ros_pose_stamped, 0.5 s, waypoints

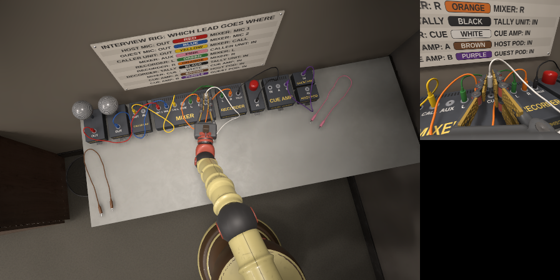R 760 288 104, 99 9 -7, 9 -100 0, 12. Base. Camera 327 219 1294, 21 3 -98, 11 -99 -1
pose: {position: {x: 0.7597, y: 0.2884, z: 0.1041}, orientation: {x: -0.730, y: -0.035, z: -0.681, w: 0.032}}
gripper: {position: 0.0124}
base: {forward: 0.0000, left: 0.0000, turn_left: 0.000}

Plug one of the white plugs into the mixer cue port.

pose: {position: {x: 0.7596, y: 0.2886, z: 0.0916}, orientation: {x: -0.731, y: -0.035, z: -0.681, w: 0.032}}
gripper: {position: 0.0000}
base: {forward: 0.0000, left: 0.0001, turn_left: 0.000}
